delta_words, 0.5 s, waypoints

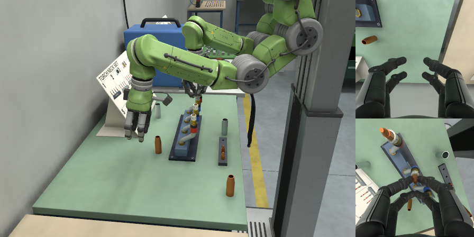R 56 467 1144, 0 100 0, 81 0 -59, 5, tips 18 -9 146, 18 12 146, -18 4 145, -18 -5 145. L -134 454 808, -16 99 3, -14 0 -99, 34, tips 18 25 147, 18 -25 146, -18 -25 146, -18 25 146. Base. Camera 652, -1 45 89, 100 3 0

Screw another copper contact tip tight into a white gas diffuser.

R left 3 away 7 cw 26 close 5t500522488i500469483m500472482r500527483 L right 0 tipaway 0t500500500i500500500m500501500r500499500 B500500500
